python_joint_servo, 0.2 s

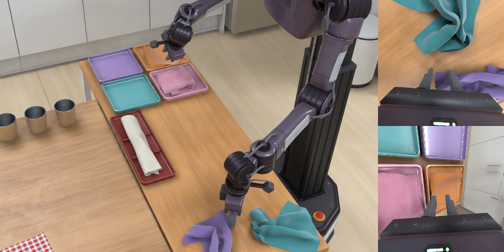R joints -12 33 -10 107 -39 -100 -128, 355 -378 74, 0 -60 -80, 5 -80 60, 22. L joints 10 5 25 78 -21 -89 -44, 471 394 24, 0 0 -100, 62 79 0, 38. Torso joints 790. Base. Camera 1067 1300 1339, -33 -67 -67, -91 42 3
right.servo_j([-0.212, 0.573, -0.175, 1.867, -0.678, -1.747, -2.234])
right.gripper.move(0.022)
left.servo_j([0.172, 0.093, 0.445, 1.359, -0.361, -1.553, -0.760])
left.gripper.move(0.038)
torso.move(0.790)
base.move(0.000, 0.000, 0.000)

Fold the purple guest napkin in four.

right.servo_j([-0.232, 0.503, -0.100, 1.941, -0.648, -1.809, -2.343])
left.servo_j([0.180, 0.097, 0.425, 1.339, -0.353, -1.542, -0.750])
